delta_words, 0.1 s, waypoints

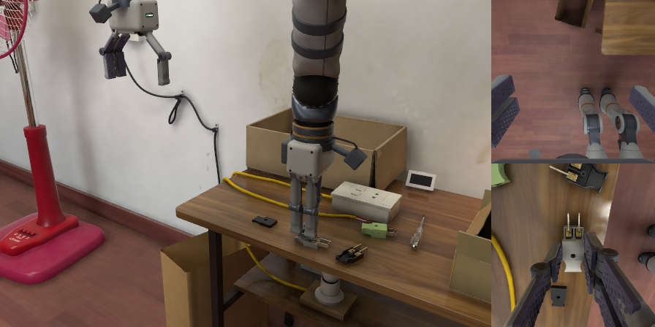R 104 368 671, 0 100 0, -51 0 -86, 24. L -203 168 857, 0 100 0, 82 0 -58, 120. Camera 910, 0 37 93, 100 0 0

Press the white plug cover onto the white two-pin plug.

R right 7 down 5 near 4 tipaway 0 close 24 L left 1 tipaway 0
